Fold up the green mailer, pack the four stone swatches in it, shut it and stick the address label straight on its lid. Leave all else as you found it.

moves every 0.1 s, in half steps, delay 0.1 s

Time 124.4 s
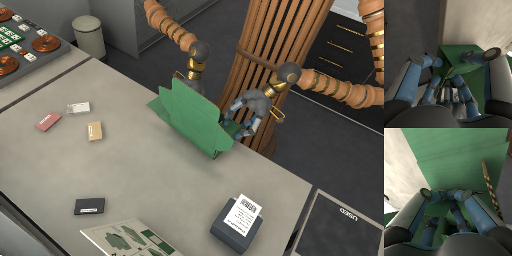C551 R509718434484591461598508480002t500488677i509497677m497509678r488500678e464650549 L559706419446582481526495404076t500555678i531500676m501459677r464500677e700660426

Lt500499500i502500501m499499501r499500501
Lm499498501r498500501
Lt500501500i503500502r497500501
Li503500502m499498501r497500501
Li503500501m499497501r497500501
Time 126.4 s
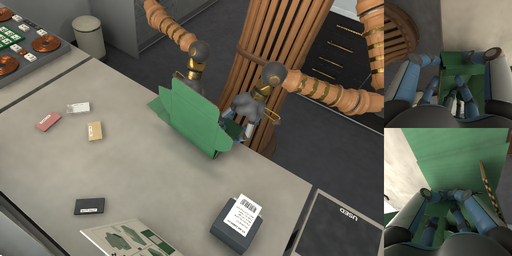C551 R509718434484591461598508480002t500488677i509497677m497509678r488500678e464650549 L559707414479598497513500401084t500556678i537499679m501453679r459498678e675649403

L502506486503500473500i514501500m499497499r487504501
L504510485503500473500i504500500r491506501
L507512485503500471500i499500500r494507501
L509512484502500473500r498506501
L510510486501498480500i498500500m499502500r501504501
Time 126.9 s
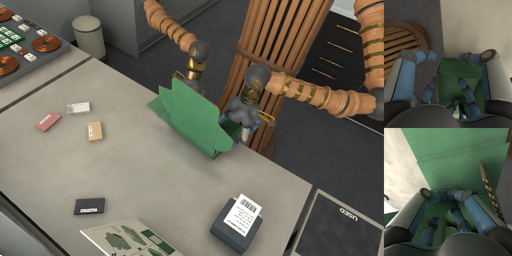C551 R509718434484591461598508480002t500488677i509497677m497509678r488500678e464650549 L561709411503600501512501401083t500550679i551500679m500448679r444500679e661643397

L512508488500498486500r502503500
L514504487499498492500m499503500r504501500
L514500487497498496500m499504500r505501499
L514498489496496501500r506500499
L511496492m499504499r507500499
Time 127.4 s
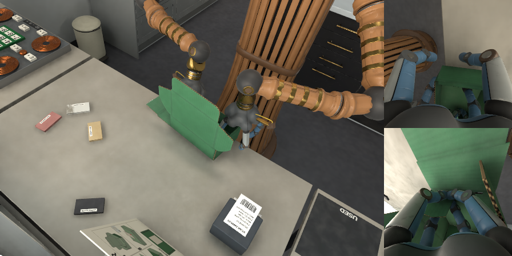C551 R509718434484591461598508480002t500488677i509497677m497509678r488500678e464650549 L564711408511599501513499401082t500550679i550500679m500448679r444502680e660642396

L509496494m499505499r508500499
L506498497498498500500r509501498
Lr511502498
L502504500500500500500m499505499r512503497
L502510498502502498500r513503497
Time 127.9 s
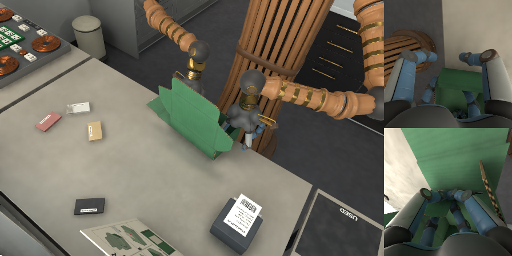C551 R509718434485591461598508480002t500488677i509498677m497509678r488500678e464650549 L566710407510599500514498401081t500550679i550500679m500449679r444499680e662642396

L502512500502502498500r513503497
L502512500502502498500m498504499r512503497
L504510499r512504498
L504510497500500498500r511504498
Lr510505498
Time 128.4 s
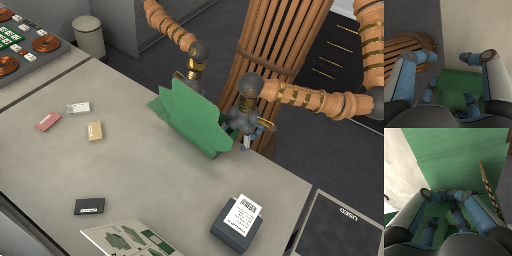C551 R509718434485591461598508480002t500488677i509498677m497509678r488500678e464650549 L566713407511599501511500401078t500550679i550500679m501452678r450498678e661642396

hold
Lm497501500r509506498
hold
Lr509507499
L502504500500500498500
L500504500500502498500m497500500r508508499
L500504500500504498500
L500502500500506498500
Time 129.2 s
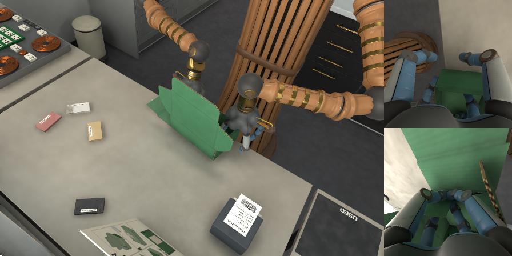C551 R509718434485591461598508480002t500488677i509498677m497509678r488500678e464650549 L565713407512599501509500400079t500550679i550500679m500452679r452500679e661642396

L500504498500506498500
L500504498500504498500m499499500r505505499
L500504498500502500500r504504499
L500504500500502500500r502504499
hold
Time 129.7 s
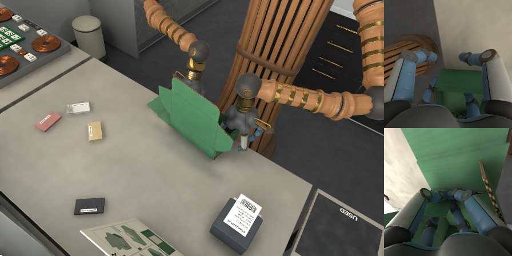C551 R509718434485591461598508480002t500488677i509498677m497509678r488500678e464650549 L565714407512599501503500400080t500550679i550500679m499450679r455502678e660641395

L500504502m500500501r500503500
Lm501500500r499502500
L500504500r498502501
L500504500r498501501
L498502502r498500501
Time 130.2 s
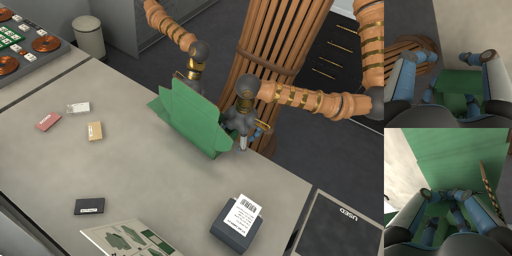C551 R509718434484591461598508480002t500488677i509498677m497509678r488500678e464650549 L564715407512599501503500400080t500550679i550500679m499450679r453503678e659642396

L498502502r498500500
L498502502r498499500
hold
hold
hold
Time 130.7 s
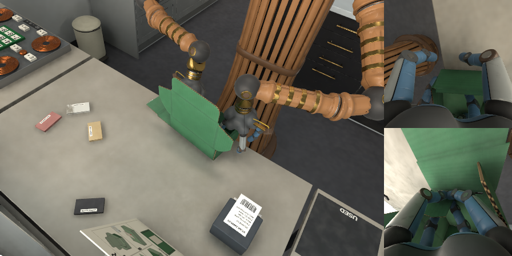C551 R509718434484591461598508480002t500488677i509498677m497509678r488500678e464650549 L564715408512599501503500400080t500550679i550500679m500450679r450501679e659642396

Lr500499500
hold
L500500500
Lr501500500
hold
hold
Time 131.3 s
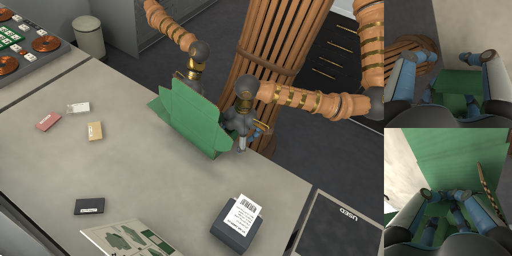C551 R509718434484591461598508480002t500488677i509498677m497509678r488500678e464650549 L564715407512599501503500400080t500550679i550500679m500450679r449499679e659642396

L508490497494514503500t500505500i505500500m500495500r496501500
L513482494491528508500t500502500i503500500m500497500r498501500
L515484491491532508500t500507500i507500500m500492500r493501500
L512490490493532507500t500502500i502500500m500498500r498501500
L510492490493532507500t500507500i507500500m500494500r493501500
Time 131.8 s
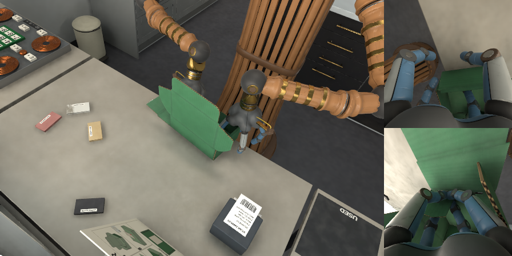C551 R509718434484591461598508480002t500488677i509498677m497509678r488500678e464650549 L566712405506600492480494402092t500556679i555500679m500444679r442500679e665637393

L508490488491532506500t500502500i502500500m500498500r498501500
L504490487491532506500t500507500i507500500m500493500r494502499
L504490485489532506500t500502500i502500500m500498500r499502499
L502492487489532504500t500507500i507500500m500493500r494502499
L500494488489532504500t500502500i503500500m500497500r499501499
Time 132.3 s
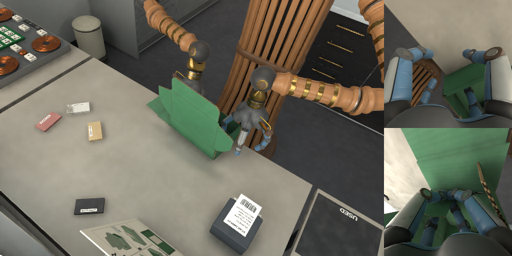C551 R509718434484591461598508480002t500488677i509498677m497509678r488500678e464650549 L567710401497598482451483414103t500562679i561500679m500439679r433501679e670629390

L500494488489532504500t500507500i508500500m500492500r495500499
L502492486487530504500t500502500i503500500m500497500r500500499
L500492488485530505500t500506500i507500500m500493500r497500500
L496492490483530505500t500503500i503500500m500497500r501499500
L495490493482528503500t500506500i506500500m500494500r499499500
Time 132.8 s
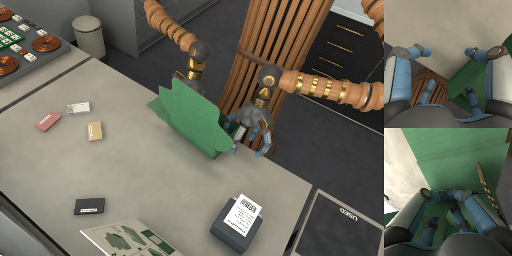C551 R509718434484591461598508480002t500488677i509497677m497509678r488500678e464650549 L566708397486595471429470436119t500569679i569500679m500431679r425501678e674622388

L495490493482528503500t500503500i503500500m500497500r501499500
L495492493482528503500t500503500i504500500m500496500r501499500
L494492491482528501500m500498500
L490490491483530497500r503498501
L487490494486530492500
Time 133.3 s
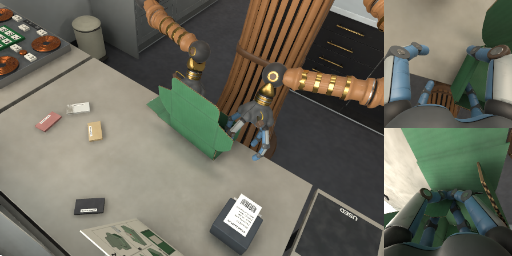C551 R509718434484591461598508480002t500488677i509497677m497509678r488500678e464650549 L564706394476589461415462463126t500573679i573500679m500427679r422501678e674614385

L485490494490528490500r506498501
L485490496492526489500r507498500
L489492498494522491500r507498500e480476491
L491494497497516492500r507498500
L496496499499510496500r507498499
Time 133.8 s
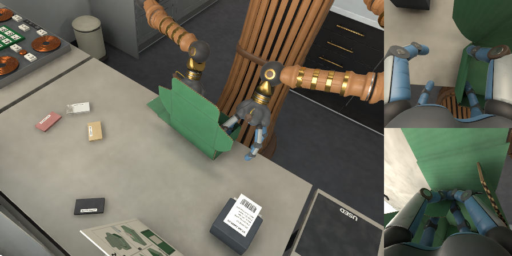C551 R509718434484591461598508480002t500488677i509498677m497509678r488500678e464650549 L560704393475588460406468486126t500573679i573500679m500427679r424501679e667606382

Lr507498499
Lr507498499
hold
Lr506497500
L500500500502498498500
L500504500507496493500r506497500
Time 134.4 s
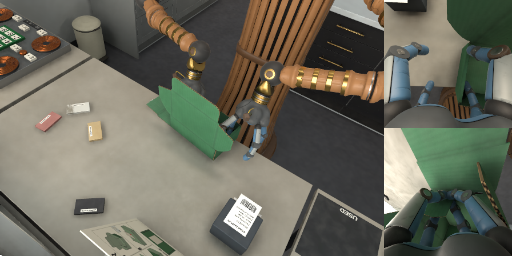C551 R509718434484591461598508480002t500488677i509498677m497509678r488500678e464650549 L560704393475589461406468488126t500573679i573500679m500427679r426500679e667605382

L500508500511496492500
L502510502509498492500
L505510503505500493500
L505512503505500495500t500499500
L507514503505500493500r502499500
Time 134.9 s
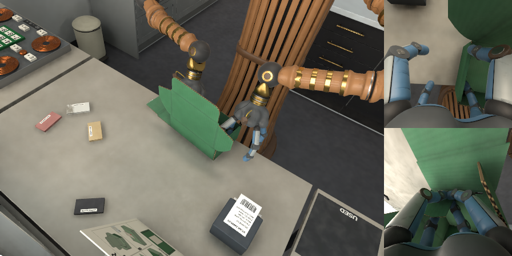C551 R509718434484591461598508480002t500488677i509498677m497509678r488500678e464650549 L560705393479592466405472484129t500575679i573500679m500427679r429499679e666604381

Lt500497500
L505514503t500498500r503499499
Lt500496500i495500499m500505499r506499499
Lt500492500i490500499m500510499r510499499
hold
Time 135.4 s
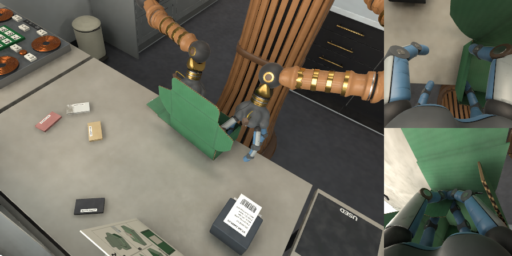C551 R509718434484591461598508480002t500488677i509498677m497509678r488500678e464650549 L561705394479592466405472484129t500578678i571500679m500429678r430501678e667605382

hold
L507514503505500491500t500493501i500500501m500500501r506499500
L509518505504500489500t500495501i503500501m500497501r504499500
L511522506i504500500m500496500r503499500
L511524506504502487500t500494500i504500500m500496500r502498500
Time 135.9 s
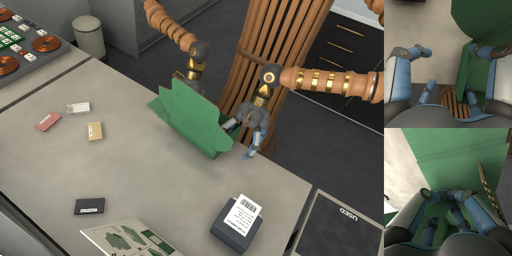C551 R509718434484591461598508480002t500488677i509498677m497509678r488500678e464650549 L561705394478592467406472483126t500579678i566500679m500434679r431502679e667605382

L511526506506502487500t500493500
L511526506i503500500m500498500r501497500
L511526506506502485500t500492501m500498500
L511528506505502483500t500490501i501500500m500499500r502496500
L511528506t500487502i497500500m500503500r506496500
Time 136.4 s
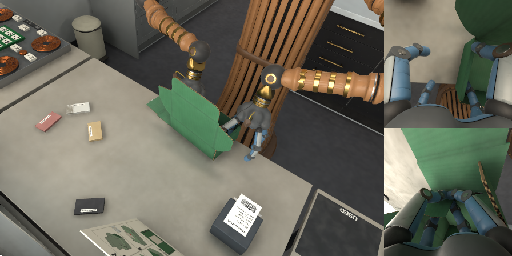C551 R509718434484591461598508480002t500488677i509498677m497509678r488500678e464650549 L562706394478592468406471482135t500585677i570500679m500431679r430504679e669606382

L511530506t500483501i493500499m500507499r509496499
Lt500482501i492500499m500508499r511496499
L509528505505504481500m500505500
Lt500484502i500500501m500500501r507496500
Lt500485502i504500501m500496501r505496500
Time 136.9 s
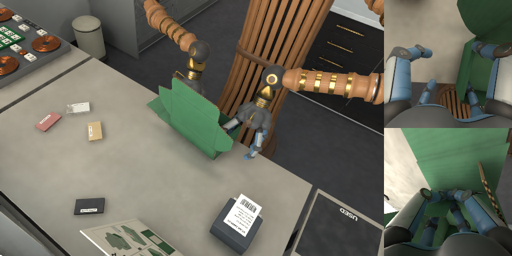C551 R509718434484591461598508480002t500488677i508498677m497509678r488500678e464650549 L562707395477592468406470482129t500586677i563500678m500438678r431504678e670606382

L509526505t500487501i506500500m500495500r503496500
L505520503503502481500i505500500m500495500r502496500
L498512502501500484500t500487501i504500500m500496500
L496506503500498486500
L496504503500496490500i500500501m500499500r503497500
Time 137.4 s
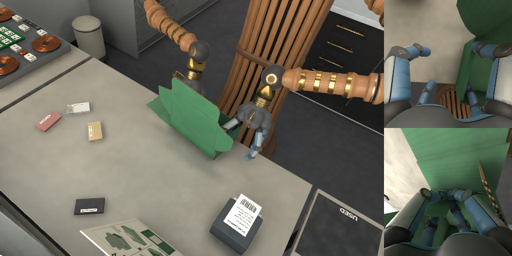C551 R509718434484591461598508480002t500488677i509498677m497509678r488500678e464650549 L562706395478592467406470481132t500583677i569500679m500432679r431502679e668606382

L499506508503492493500r503499500
L500508512504488497500
L500508512504488497500t500493501i502500500m500498500r496500500
L500508510504490497500t500492501i504500499m500495500r493500500
L501508508t500490501
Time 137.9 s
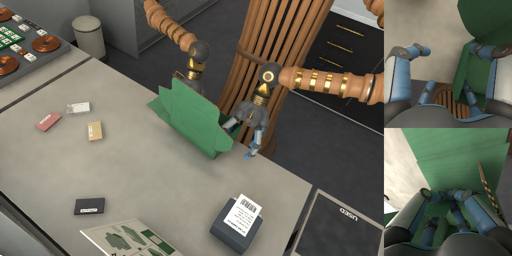C551 R509718434484591461598508480002t500488677i509498677m497509678r488500678e464650549 L561706396479592466409469473130t500580678i570500679m500430679r432500679e667610383

L503508506501498496500t500489501i503500500m500497500
L500502502t500488501
L500496502499498496500t500487500
L500494500t500488500
L498492498500500498500
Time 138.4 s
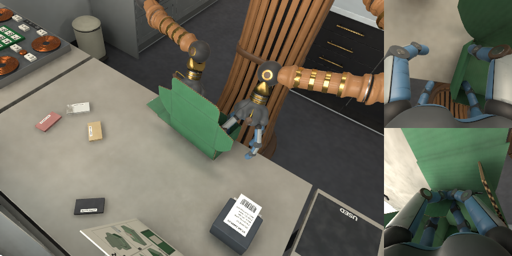C551 R509718434484591461598508480002t500488677i509498677m497509678r488500678e464650549 L561705397479591465410468472126t500573679i574500679m500427679r427500679e667609383

L495492497498500500500
L496492499t500502500
Lt500506500
Lt500507500
hold
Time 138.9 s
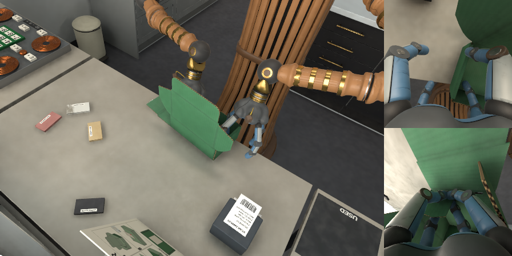C551 R509718434484591461598508480002t500488677i509498677m497509678r488500678e464650549 L560703396479591464410468472124t500570679i574500679m500427679r427500679e666608382

hold
L500472502508492497500t500497500i497500500m500503500r503500500
L501446504515480495500t500492500i492500500m500508500r508500500
L499446508518470497500t500488500i488500500m500512500r512500500
L496460511518464501500t500488500i488500500m500512500r512500500
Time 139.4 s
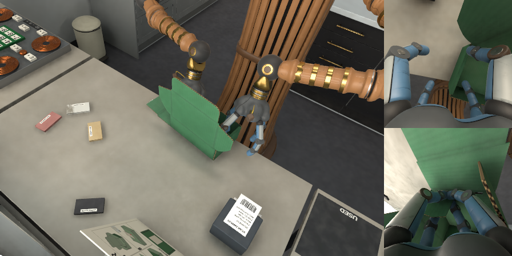C551 R509718434484591461598508480002t500488677i509498677m497509678r488500678e464650549 L560698396483593468411471464121t500570679i571500679m500429679r429500679e666606382

L492478512515458504500t500488500i488500500m500512500r512500500
L490492510511454506500t500497499i496500499m500504499r504500499
L487498508512452508500t500490497i485500496m500514497r514500497
L487498508512452508500t500496500i496500500m500503500r503500500
L487498508510454509500t500491501i492500501m500507501r507500501
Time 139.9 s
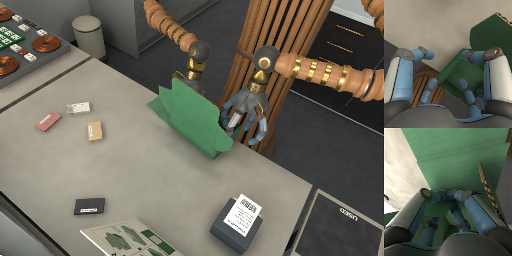C551 R509718434484591461598508480002t500488677i509498677m497509678r488500678e464650549 L558692399490597477439475425086t500553677i552500677m500447677r447500677e663614384

L489498508510454509500t500491502i492500502m500508502r508500502
L491498506510452509500t500489501i489500501m500510501r511500501
L489498506510454509500t500487500i488500500m500512500r512500500
L489500508509456507500t500494500i494500500m500511500r511500500
L490500510509458507500t500495500i494500500m500506500r506500500
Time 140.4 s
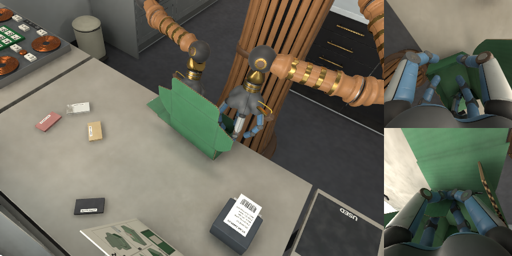C551 R509718434484591461598508480002t500488677i509498677m497509678r488500678e464650549 L555692401491598482480481404059t500538679i540500679m500459679r459500679e661625387

L491500508507466507500t500497499i497500499m500503499r503500499
L495500505505476503500t500493498i491500497m500507497r507500497
L499500504502488502500t500499500i498500500m500502500r502500500
hold
hold
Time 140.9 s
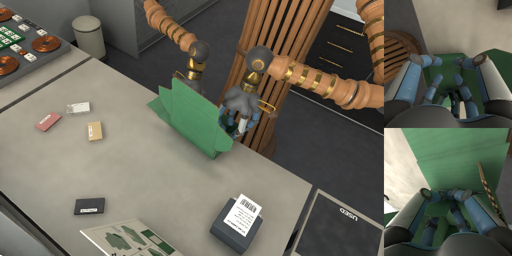C551 R509718434484591461598508480002t500488677i509498677m497509678r488500678e464650549 L553692402491599485504486401046t500532678i534500678m500467678r467500678e661630389

hold
L500530498i499500500m500501500r501500500
L499558496t500499500
L500560498t500496498i495500498m500505498r505500498
L500548500t500498500i498500500m500502500r502500500
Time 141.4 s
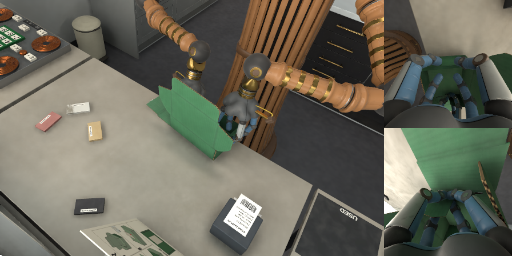C551 R509718434484591461598508480002t500488677i509498677m497509678r488500678e464650549 L553701401491599485504486401046t500533679i533500679m500467678r467500679e661634391

L500538502t500497499i496500499m500503499r504500499
L501528504t500496499i494500498m500506498r506500498
L501514504t500501501i501500501m500499501r499500501
Lt500502501r497500501
hold
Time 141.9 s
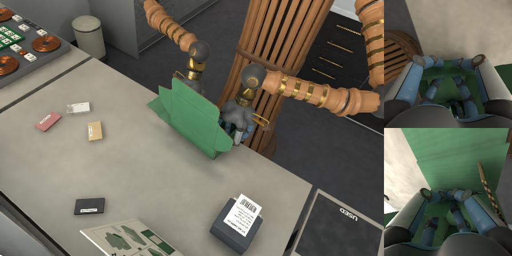C551 R509718434484591461598508480002t500488677i509498677m497509678r488500678e464650549 L553708402491598485504486401042t500531679i531500679m500469678r470500678e662637393

Lt500497500i498500500m500502500r502500500
Lt500495500i495500500m500505500r504500500
Lt500495500
Lt500495500i495500500m500505500r504500500
Lt500495500i495500500m500505500r505500500
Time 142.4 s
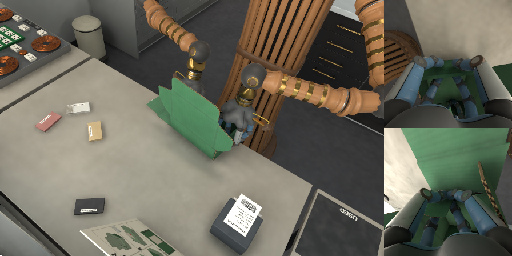C551 R509718434484591461598508480002t500488677i509498677m497509678r488500678e464650549 L553708402491598485504485401034t500526679i527500679m500473679r472500679e662636393

Lt500495500i495500500m500505500
Lt500495500i494500500m500505500r505500500
Lt500495500i494500500m500505500r505500500
Lt500495500i494500500m500506500r505500500
Lt500495500i494500500m500506500r505500500
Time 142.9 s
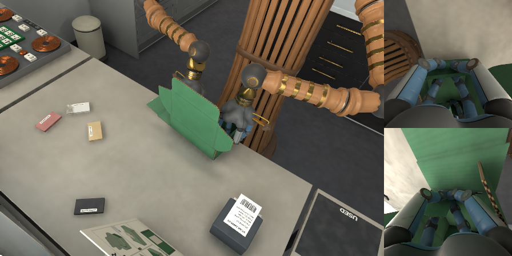C551 R509718434484591461598508480002t500488677i509498677m497509678r488500678e464650549 L553708402491598485504485401019t500519679i519500680m500480679r479500679e662636393

Lt500500499i494500500m500501500r505500500
L500500502t500495497i493500496m500508496r506500497
Lt500487492i482499488m501519488r518500489
L500504502t500479488i472499480m501530481r527501481
L500506502t500478486i471498479m502530479r528502480
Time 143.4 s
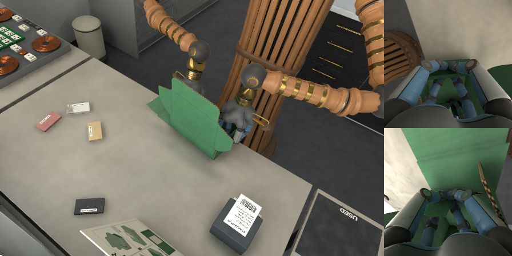C551 R509718434484591461598508480002t500488677i509498677m497509678r488500678e464650549 L553708402491598485504485401011t500515678i513502677m497485677r485497677e662637393

Li474496483m504527482r525504483
Lm505526482r525505483
L500502502500500500500i476495483
Lt500480488m506526482r525506483
hold
R500510502 L500506502
R502504500t500514491i478502485m502477484r524500484 Li476494483m507526482r525507483
Rt500505497i492501495m501492495r509500495
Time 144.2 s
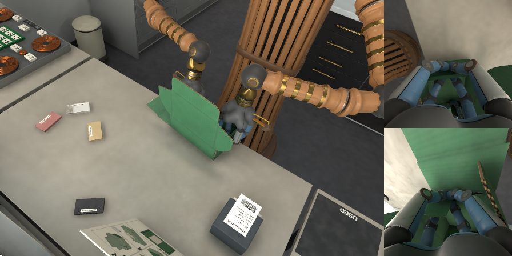C551 R509718434484591461598508480002t500488677i509497677m497509678r488500678e464650548 L553708402491598485504485401009t500514678i512503676m497486677r485497676e662637393

R502504500t500499500i500500499m499500500r499500500 L500508502i476493483r525508483
Rt500499500i501500500m500501500r499500500
Rt500499500i501500500m500501500r499500500
Rt500498499i502500500m501502499r499500499 Lt499481487i476492483m508526482r525510483
Rt500495500i508501501m501507500r495500499
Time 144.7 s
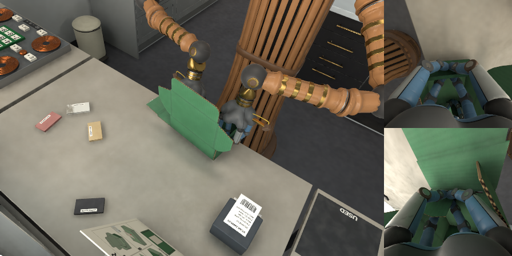C551 R509718433484591462598508480007t500485678i510497677m496512679r484499680e464650548 L553708402491598485504485401009t500514678i512503676m497486677r485498676e662637393

Rt500488500i516502501m503515500r489501499
Rt500487501i523503502m504520500r487501500 Lt499480488i476491484m509526483r525511483
Rt500491501i525504504m504521501
R498504502i524504505m503517501
Ri523503507m503512502
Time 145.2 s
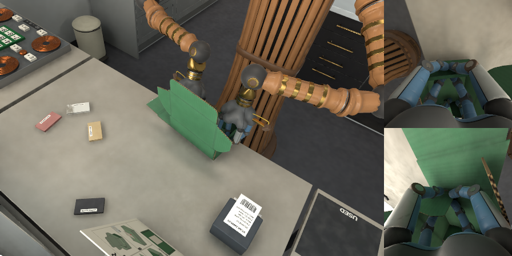C551 R510717433484591461598508480040t500471678i522499673m500530677r472500679e464650548 L553708402491598485504485401009t500515678i512503677m497486677r485498676e662637393

R500502502i523503508 Lt499480487i476490483m510526482r525513483
R501480504i523503509m502504502
R501452506i521502509m500498501
R502432512502500502500i513501506m498492500 Lt499480487i476489483m511526482r525514483
R503424520504498501500t500505498i492498497m498493497r508500497 Lt499480487i476488483
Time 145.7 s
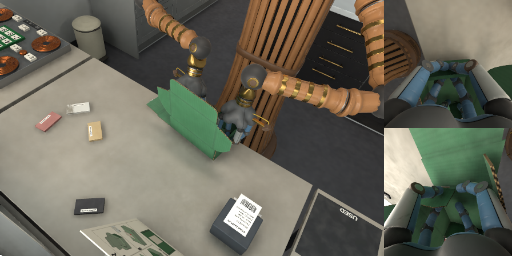C551 R510710434484591462598508480048t500470679i545502682m502538679r470500679e462646547 L553708402491598485504485401009t500515678i512502677m497486677r485498676e662637393

R505434540510492500500t500513494i472498488m499483492r520500491 Lt499480486
R504452560518488501500t500515493i469498486m500483491r522500489 Lt499480486r525515482
R501468577527484502500t500497503i499499501m500504503r496500503 Lt498480487i476487483
R502482585531480501500t500496505i505500506m500505506r493500507 Lt498480487m512526482r525516483
R504498581528482499500t500501505i503500506m500501506r497500507 Lt498480487
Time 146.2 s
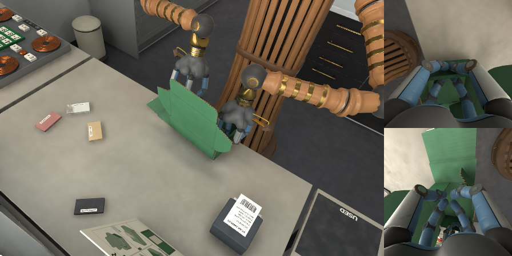C551 R511696449487596474599512492026t500479676i525500675m500525675r484500674e455636549 L553708402491598485504485401009t500515677i512502677m497486677r485498676e662637393

R506514568522486500500t500509501i492500502m500492502r507500502 Lt498480487
R501536542516492501500t500507500i488500500m500489500r504500500 Lt498479487i476486483r525517482
R498550514510496500500t500505500i488500500m500488500r505500500 Lt498479487m513526482
R496544489508498497500t500505497i493500496m500493496r508500496 Lt498479487
R495530470507500495500t500512494i486500491m500485491r518500491 L500508502t498479486i476485483
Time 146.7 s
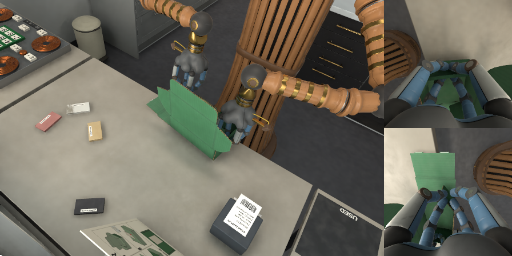C551 R511704461489599488599512503011t500486679i517500679m500517679r486500678e455636551 L553708402491598485504485401009t500515677i512502677m497486677r485498676e662637393

R495514458509500492500t500517490i480500485m500479485r524500485 Lt498479486
R500504451510500490500t500515492i483500489m499482489r521500487 Lt498479486m514526482
R508498450512500488500t500514492m499483489r520499487 Lt498479486
R516496453510500488500t500513492i486500491m499484490r519499487 Lt498479486i476484483
R527496457510500490500t500512493i487500492m498485491r518499488 Lt498479486
